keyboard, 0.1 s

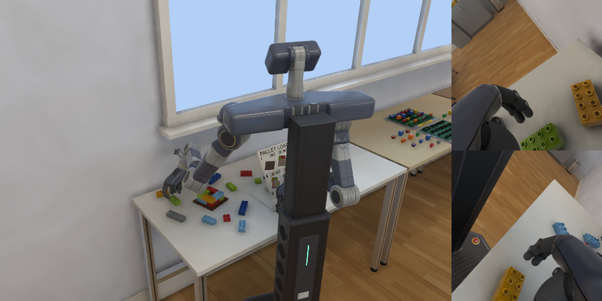R 276 1088 1534, 0 100 0, -74 0 -67, 82, tips 15 -2 124, 23 95 125, 6 95 125, -10 40 66, -22 39 60. L -269 1087 1664, 0 100 0, 78 0 63, 51, tips 15 -14 125, 24 -80 125, 7 -80 126, -10 -40 66, -21 -39 59. Base. Camera 1917, 0 46 89, 100 1 0

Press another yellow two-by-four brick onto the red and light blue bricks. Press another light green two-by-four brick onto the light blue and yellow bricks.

R> d1 f7 x11 L> d1 f8 s1 x10
